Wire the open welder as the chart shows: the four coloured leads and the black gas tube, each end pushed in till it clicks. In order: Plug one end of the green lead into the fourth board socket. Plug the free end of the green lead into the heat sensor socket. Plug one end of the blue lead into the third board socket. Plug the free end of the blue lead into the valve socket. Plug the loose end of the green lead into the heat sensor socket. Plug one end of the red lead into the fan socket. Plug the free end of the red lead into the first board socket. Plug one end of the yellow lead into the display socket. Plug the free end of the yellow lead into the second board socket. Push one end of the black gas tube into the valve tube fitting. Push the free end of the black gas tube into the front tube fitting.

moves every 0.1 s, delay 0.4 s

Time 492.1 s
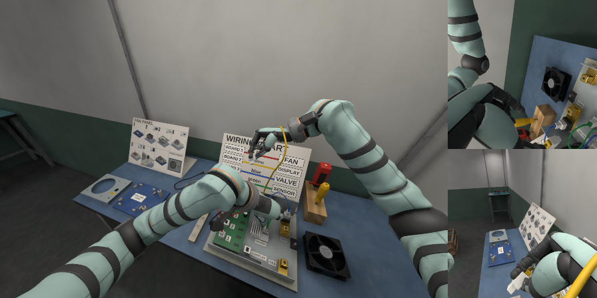C535 R519559331441569459443500582000t496537600i515537602m505538553e602574289 L530592311520582553406501535034t513493605i513429605m505463563e442597293

hold
hold
hold
hold
hold
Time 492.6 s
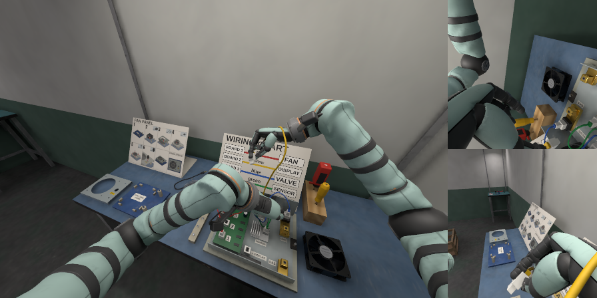C535 R519559331441569459443500582000t496537600i515537602m505538553e602574289 L530592311520582553406501535034t513493605i513429605m505463563e442597293

hold
hold
hold
hold
hold
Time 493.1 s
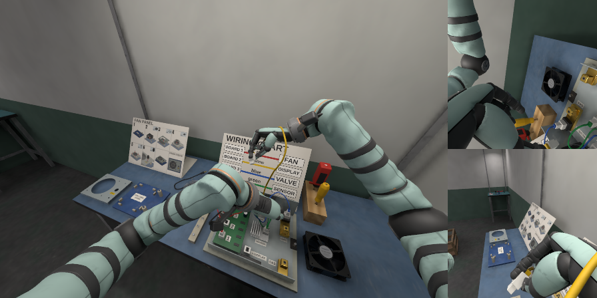C535 R519559331441569459443500582000t496537600i515537602m505538553e602574289 L530592311520582553406501535034t513493605i513429605m505463563e442597293

hold
hold
hold
hold
hold
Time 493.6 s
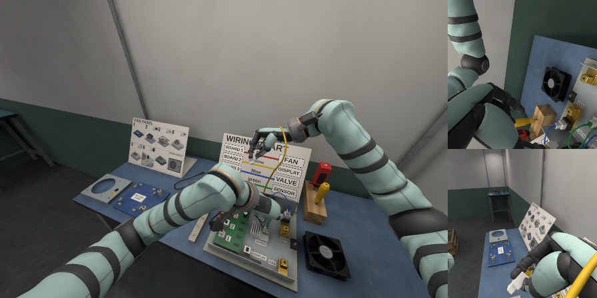C535 R519559331441569459443500582000t496537600i515537602m505538553e602574289 L530592311520582553406501535034t513493605i513429605m505463563e442597293

hold
hold
hold
hold
hold
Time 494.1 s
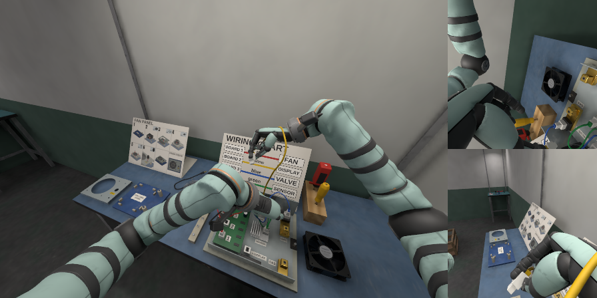C535 R519559331441569459443500582000t496537600i515537602m505538553e602574289 L530592311520582553406501535034t513493605i513429605m505463563e442597293

hold
hold
hold
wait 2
L498500501503502498500
L497502503505503495500
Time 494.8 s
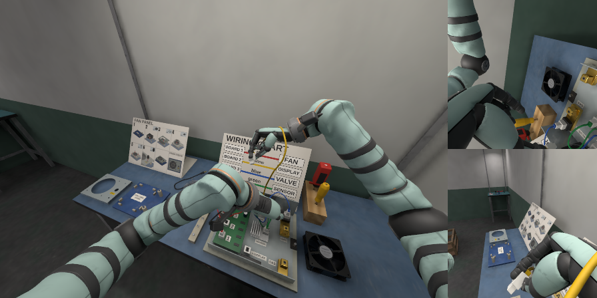C535 R519559331441569459443500582000t496537600i515537602m505538553e602574289 L530592311520582553406501535034t513493605i513429605m505463563e442597293

L495503504507504492500
L495504505509505491500
L495505506510505490500
L495506506509505490500
L495506506509505490500
L496505506509505490500
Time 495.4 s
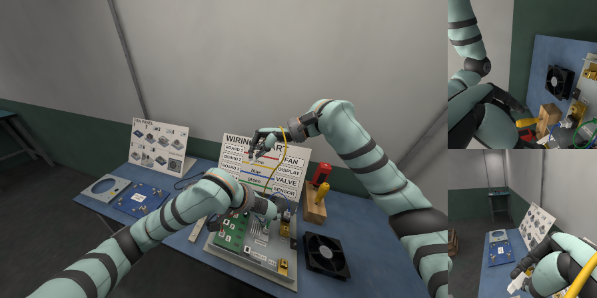C535 R519559331441569459443500582000t496537600i515537602m505538553e602574289 L530593313530575559409506540034t513493605i513429605m505463563e438604288

L497505505508504492500
L497504503506503494500
L498501501503501496500
hold
L500499499
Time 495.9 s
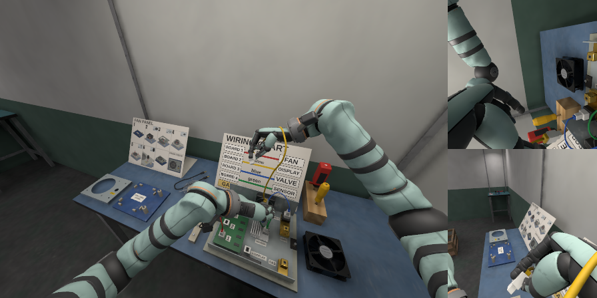C535 R520559331441569459443500582000t496537600i515537602m505538553e602574289 L528597317549557566415514550034t513493605i513429605m505463563e432613277

hold
hold
hold
hold
hold
hold
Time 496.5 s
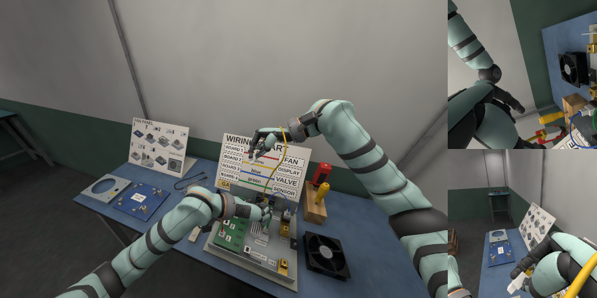C535 R520559331441569459443500582000t496537600i515537602m505538553e602574289 L528597318552552568416516552034t513493605i513429605m505463563e431614275

L503502503t500498500i500502500
L506506507501501499500t500495500i500505500m500500499e507502498
L509508510501501498500t500498500i500502500m499500500
L511509511500500498500t500495500i500505500m499500500
L509508510t500496500i500505500m500501500
R499498499 L506507509t500496500i500505500m501500500
L504504506t500496500i500505500
L503502503t500496500i500504500
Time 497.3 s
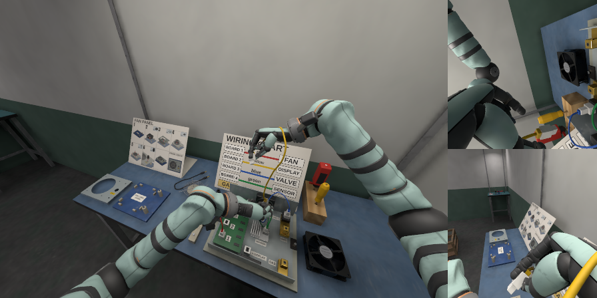C535 R520560331441569459443500582000t496537600i515537602m505538553e602574289 L532601322554551567417517553029t513490605i513432605m505463562e435615275

Lt500496500
Lt500494499i500506499m500500499
L499499499t500487497i501513497m500500497
Lt500497500i500504500m499500500
Lt500498501i500501501
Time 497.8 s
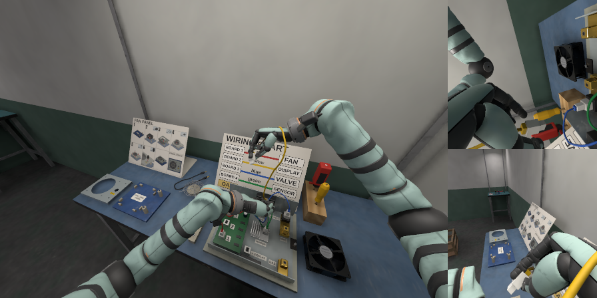C535 R519559331441569459443500582000t496537600i515537602m505538553e602574289 L535604326554551568417518553020t513484605i513440605m506463562e437615276

Lt500500501i500500501m500500502
Lt500497501i500503501
Lt500496500i500504500
Lt500495500i500505500
Lt500495500i501506500
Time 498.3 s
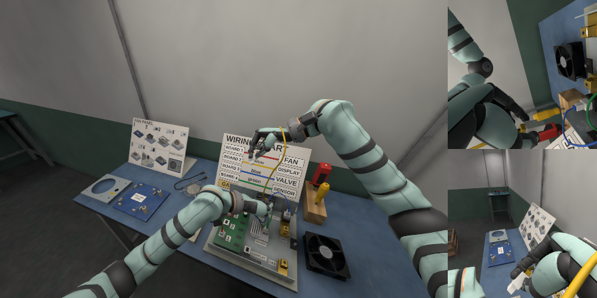C535 R519559331441569459443500582000t496537600i515537602m505538553e602574289 L535605326554551568417517553009t513477604i513446605m505463562e437615276

Lt500498500i501503500
Lt501490497i502510496m500500499
Lt502480491i503519490m500500497
Lt503474487i505524486
Lt503475488i504524487m500500497
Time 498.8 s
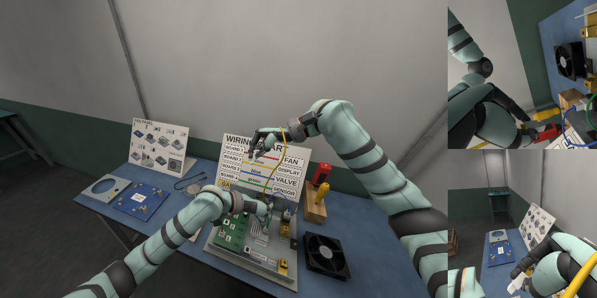C535 R519559331441569459443500582000t496537600i515537602m505538553e602574289 L535605326554551568417517553003t513473605i513451606m506463562e437615276

Lt504475489m500500497
hold
Lm500500497
hold
Lt503480492i503518492
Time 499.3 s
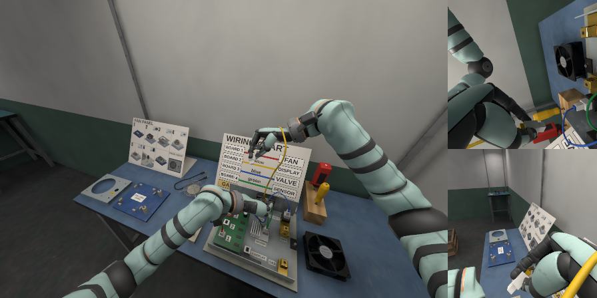C535 R519559331441569459443500582000t496537600i515537602m505538553e602574289 L535605326554551568417517553000t512471604i514453605m506463559e437615276

Lt501493498i501506498m500500501
Lt500501500i499500500
Lt500502500i499499500
Lt500502500i499499500
Lt500502500i499498500
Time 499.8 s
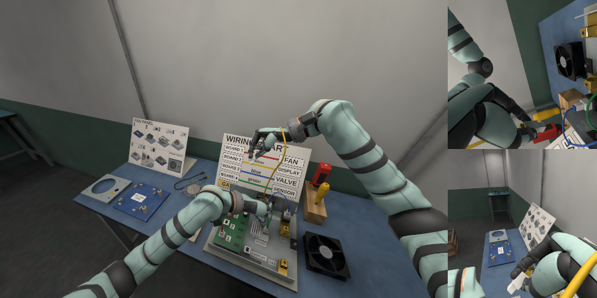C535 R519559331441569459443500582000t496537600i515537602m505538553e602574289 L535605326554551568417517553001t512471604i515452605m506463556e437615276

Lt500505500i499494500m500500501
Lt501508500i500490500m500500502
Lm500499503
Lm500500502
Lm500500502
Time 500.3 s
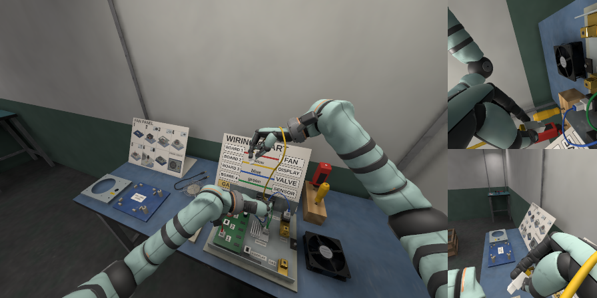C535 R519559331441569459443500582000t496537600i515537602m505538553e602574289 L535605326554551568417517553007t512475604i513449605m506463557e437615276

Lm500501503
hold
L500499500502500500500
L501499501504500501500
L500500501504500502500
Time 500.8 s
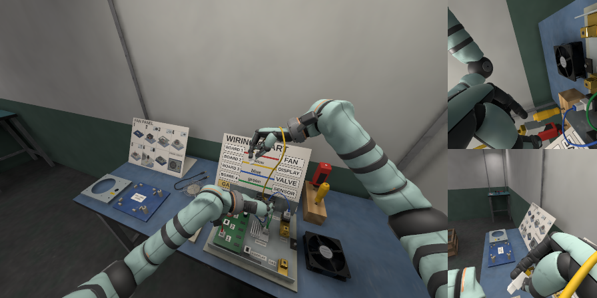C535 R519559331441569459443500582000t496537600i515537602m505538553e602574289 L535605326554551568417517553017t513482604i513440605m506463561e437615276

L500500500503500502500
L500499500502500502500
hold
hold
hold
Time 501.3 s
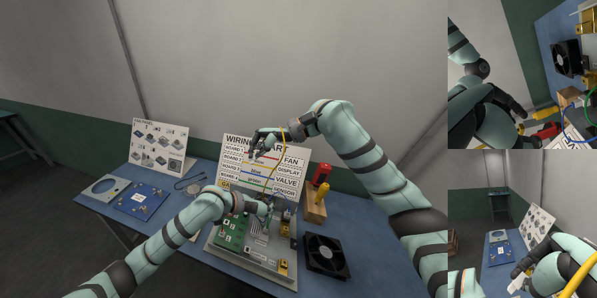C535 R519559331441569459443500582000t496537600i515537602m505538553e602574289 L535605327552548570417513554017t513482604i513440605m506464562e437615276

Lt500499500
Lt500498500i500502500
Lt500495500i500505500
hold
Lt500496500i500505500
Lt500497500i500505500
Lt500497500i500505500
Lt500497500i500505500
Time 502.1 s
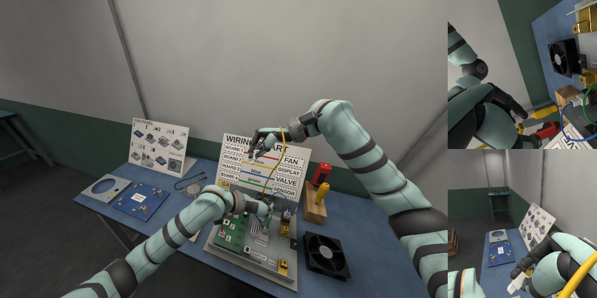C535 R519559331441569459443500582000t496537600i515537602m505538553e602574289 L535605327552548570416511554013t513479604i513443605m506464562e437614277

Lt500496500i500505500
Lt500496500i501505500
Lt500498500i501505500
Lt500495498i501507497m500500499
Lt501488496i502513494m500500497
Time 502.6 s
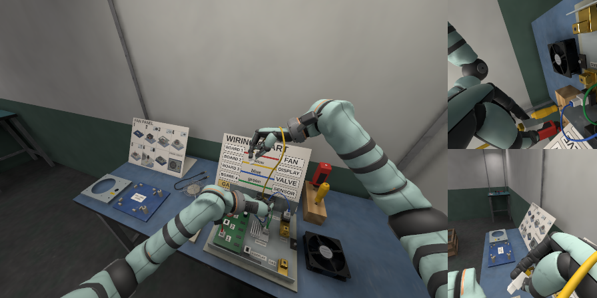C535 R519559331441569459443500582000t496537600i515537602m505538553e602574289 L535605327552548570416511554005t513474604i513450606m506464562e437614277

Lt502482493i503516492
Lm500500497
Lm500500497
Li500516493
Lm500500497
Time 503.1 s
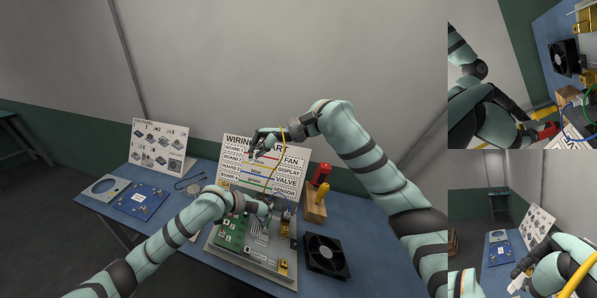C535 R519559331441569459443500582000t496537600i515537602m505538553e602574289 L535605327552548570416511554002t513473604i514454605m506464561e437614277

hold
hold
Li493512494m500500498
Lt505486496i493511495m500500498
Lt505492498i494507497m499500500
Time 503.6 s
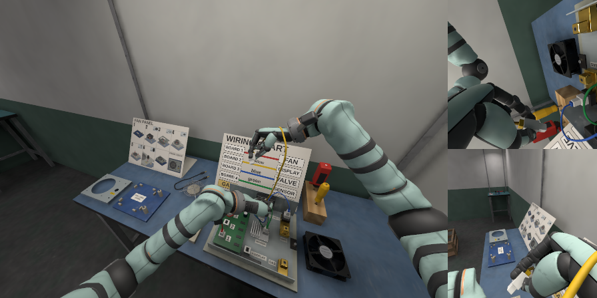C535 R519559331441569459443500582000t496537600i515537602m505538553e602574289 L535605327552548570416511554000t510470603i523456605m506464556e437614277

Lt505502500i498497499m500500505
Lt504510501i498487500m500499506
Lt503511501i499486500m500500505
Li499488500m500500504
Lt500504500i499496500m500500502
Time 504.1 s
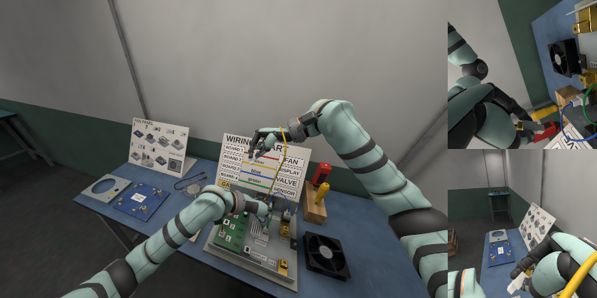C535 R519559331441569459443500582000t496537600i515537602m505538553e602574289 L535605327552548570416511554001t509472604i514453605m505464555e437614277

Lt500501500
Lt500502500i500499500m500500501
Lt500507500i500494500
hold
hold
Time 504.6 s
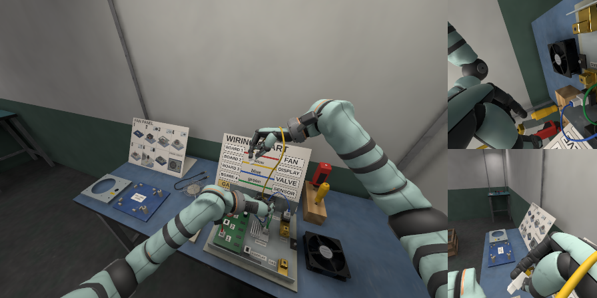C535 R519559331441569459443500582000t496537600i515537602m505538553e602574289 L535605327552548570416511554019t513482604i513439605m505463562e437614277

Lt500502500
hold
L499498498t500502500i500498500
L496495494t500502500i500497500
L493493490
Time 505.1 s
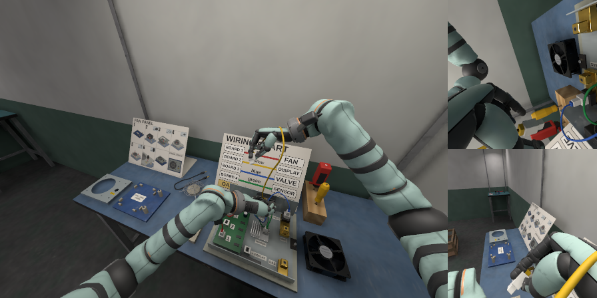C535 R519559331441569459443500582000t496537600i515537602m505538553e602574289 L535605327552548570416511554028t513489604i512433605m505463563e437614277

L491491488t500502500i500497500
L490490487t500502500
L493493491i500499500
hold
hold
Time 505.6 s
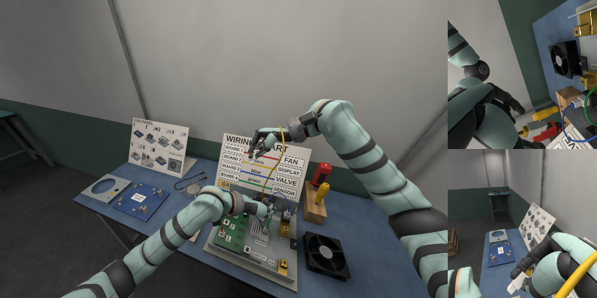C535 R519559331441569459443500582000t496537600i515537602m505538553e602574289 L533603325552548571416511554031t512491604i512430605m505463563e435615276

hold
hold
L499498499
hold
hold
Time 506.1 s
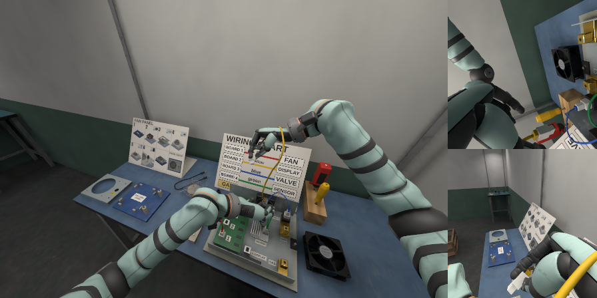C535 R519559331441569459443500582000t496537600i515537602m505538553e602574289 L531601322552548570416511554033t512492604i512429605m505463563e434615275

hold
L500500502499503499500t500498500i500502500
L500502505497505498500t500497500i500503500
L501503507497504498500t501491500i501508500m500500498
L503503508498503498500t500496500i500504500m499500500e504498504
L504503507t500496500i500505500
L505503505t500496500i500505500m500500501
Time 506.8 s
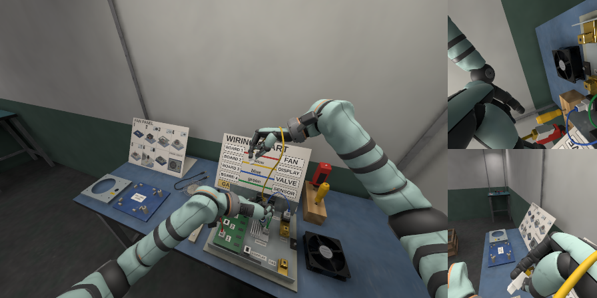C535 R519559331441569459443500582000t496537600i515537602m505538553e602574289 L532602323555549567419514557032t512491604i512430605m505463563e433614277

L505502504
L503502503t500496500
L501501501t500496499i500504499
Lt500499500i500501500
Lt500496499i500504499m500500499
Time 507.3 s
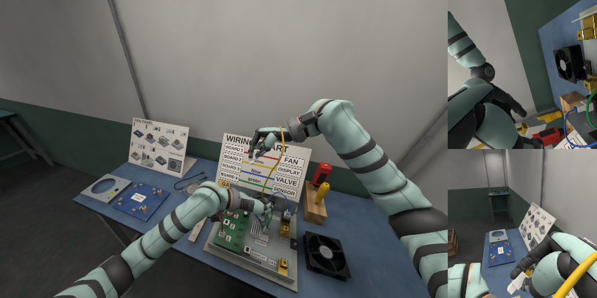C535 R519559331441569459443500582000t496537600i515537602m505538553e602574289 L534604327558549565421516559020t513484605i513439605m505464562e435613278

Lt500491498i501509498m500500497
Lt500497500i500503500m500499500
Lt499498501i499501501m500500501
Li499500501
Lt500498501i500503501
Lt500496500i500504500
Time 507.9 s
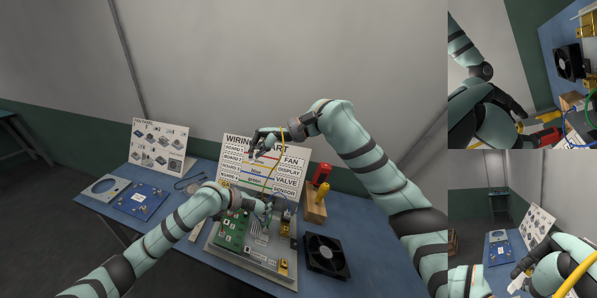C535 R519559331441569459443500582000t496537600i515537602m505538553e602574289 L535605328558549565421516559009t513476603i514446604m505464561e435613278

Lt500495500i500505500
Lt500495500i501506500
Lt500495500
Lt500497499i500503499
Lt501490496i501509496m500500498
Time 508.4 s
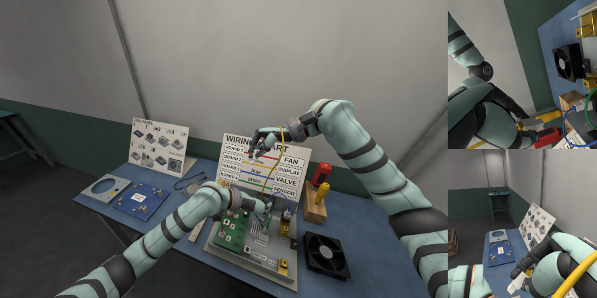C535 R519559331441569459443500582000t496537600i515537602m505538553e602574289 L535605328558549565421516559004t513473605i513449605m505464562e435613278

Lt502484494i503515493m500500497
Lt502483493i503516493
Li503516493m500500497
Lm500500497
hold
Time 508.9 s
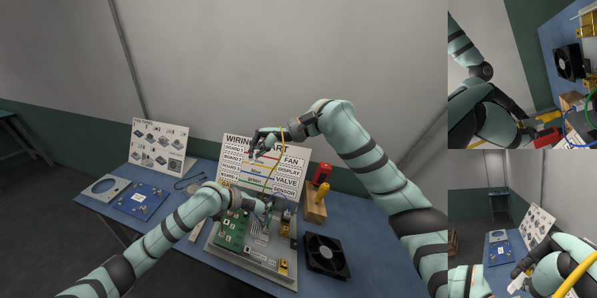C535 R519559331441569459443500582000t496537600i515537602m505538553e602574289 L535605328558549565421516559001t513471604i514451605m505463561e435613278

Li500516493m500500497
hold
hold
Lt504484494m500500498
hold
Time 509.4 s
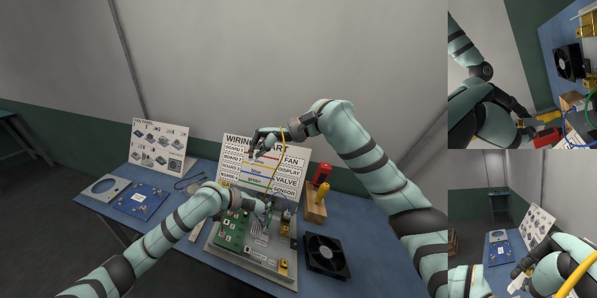C535 R519559331441569459443500582000t496537600i515537602m505538553e602574289 L535605328558549565421516559000t512470604i515451605m505463556e435613278

R501502497501500500500 L498500497499500501500
R505509493504500501500 L496505494497498502500m500499499
R509517490508501501500 L495510491495496503500
R514524487512501502500e509533476 L493514488494496504500
R516528484513501502500e508540469 L492516486493496504500
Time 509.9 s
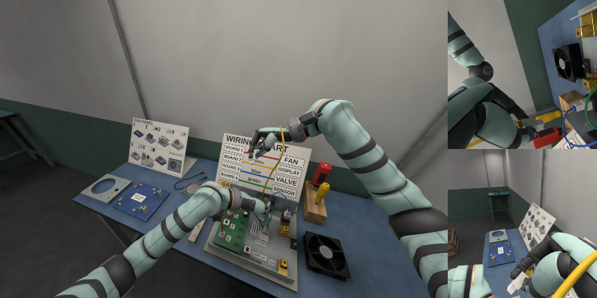C535 R520560330441570459443500582000t496537600i515537602m505538553e603574289 L535605327558550565420516558000t513470604i513452605m505463554e435613278

R515530483513501502500 L492517486492495504500
R514531483513500502500 L491518486492494505500
R515531485514500502500 L491520486492494505500
R515531485514501502500 L491520486492495505500e499509486
R515532484513501502500 L491520486492495505500
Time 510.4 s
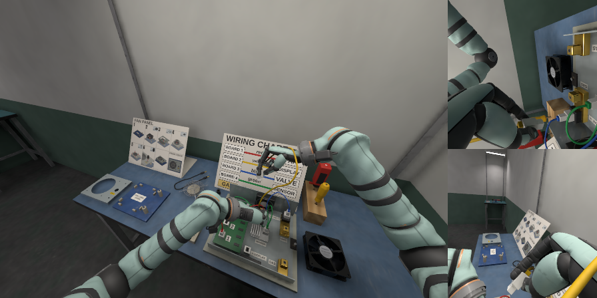C535 R527574324437574476446480581000t496537600i516536602m505538553e608593274 L531614322549561562415517550001t513471604i513452605m505462553e433617273

R515531484513500502500e486533454 L491519486492495505500
R514530484513500502500e482530453 L492519487492495505500
R514530483513501502500e481526452 L492519489493495505500
R515531483513501501500e479522453 L493517491494496504500
R516531484513501501500 L495515492495497503500
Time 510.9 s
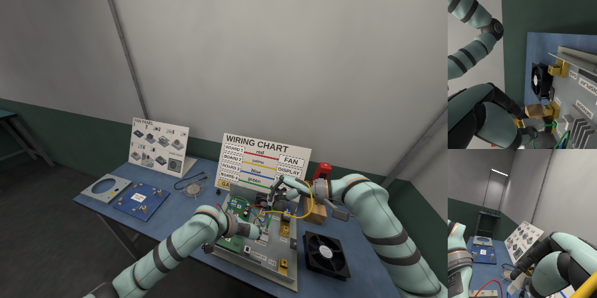C535 R536592317433574497448456574000t496538600i516536601m505538553e605613249 L526627314536575556409516538001t513471604i513452605m505462553e431621265

R515530484513500502500 L497513494497498502500
R514529485513500502500 L498512496
R512525488511501501500 L498510498
R508517491508501501500 L498509499499499500500
R503507495 L498507499
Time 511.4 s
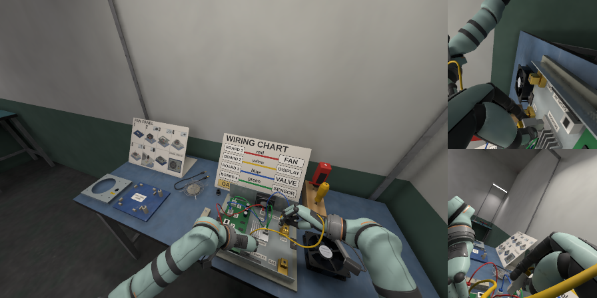C535 R545610309430569517452436561000t496538599i516535601m505538553e593624223 L523637310527582550405513530001t513471604i513452605m505462553e431624260

L499505499500500500500
R499499500
hold
hold
R499498498 L500499499501502503500
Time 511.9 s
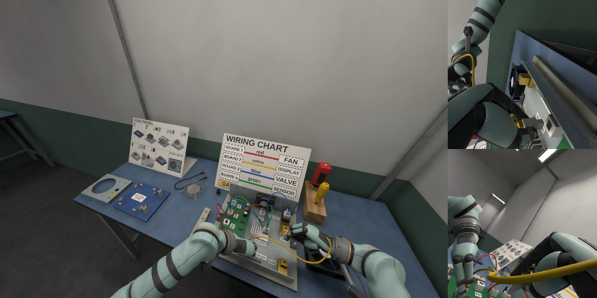C535 R549618306429565527455428553000t496538599i516535601m505538553e587626214 L522642309526583549405513529001t513471604i513452605m505462553e430624258

L499501499501504506500
L499502499500504505500
L499501499500502503500
L499500499
hold
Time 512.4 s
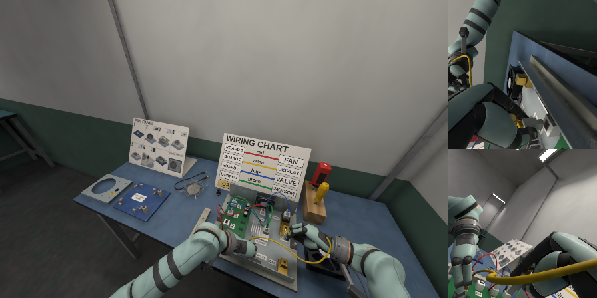C535 R549618306429565526454429553000t496538599i516535601m505538553e587626214 L522643309524584549406508532001t513471604i513452605m505462553e431624260

hold
hold
L500498500
hold
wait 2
L500499499
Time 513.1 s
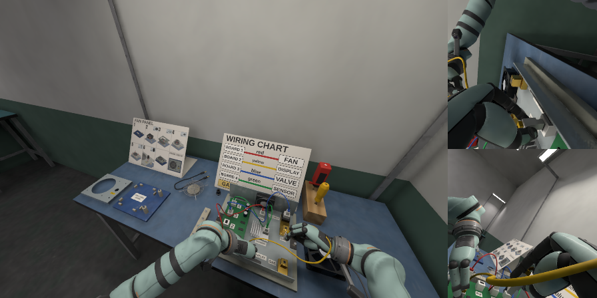C535 R549618305429565526454429553000t496538599i516535601m505538553e587626214 L522644309523584549406506533001t513471604i514452605m505462553e431623261

L500500500
L499501500
L499502499
L499502499
L499502499
hold
